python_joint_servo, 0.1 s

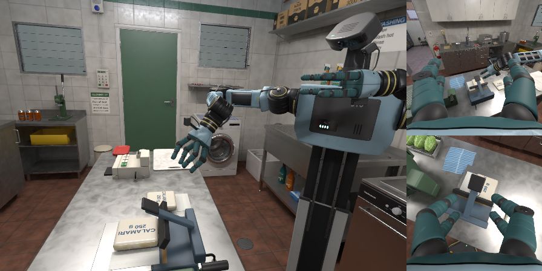R joints 53 86 -55 123 -128 71 -24, 504 -409 1189, 58 -25 -78, -40 -92 0, 58, tips 19 -37 131, 19 37 131, -19 37 131, -19 -37 131. L joints 63 32 -43 129 -123 48 -67, 435 -70 1459, 44 -89 -7, -90 -44 -4, 112, tips 19 66 131, 19 -66 131, -19 -66 131, -19 66 131. Torso joints 890. Camera 1046 5 1475, -81 -51 -27, -55 84 5
right.servo_j([0.920, 1.509, -0.962, 2.148, -2.239, 1.235, -0.422])
right.gripper.move(0.058)
right.move_thumb(0.019, -0.037, 0.131)
right.move_index(0.019, 0.037, 0.131)
right.move_middle(-0.019, 0.037, 0.131)
right.move_ring(-0.019, -0.037, 0.131)
left.servo_j([1.097, 0.557, -0.748, 2.252, -2.138, 0.838, -1.167])
left.gripper.move(0.112)
left.move_thumb(0.019, 0.066, 0.131)
left.move_index(0.019, -0.066, 0.131)
left.move_middle(-0.019, -0.066, 0.131)
left.move_ring(-0.019, 0.066, 0.131)
torso.move(0.890)

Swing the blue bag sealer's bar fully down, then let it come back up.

finish()
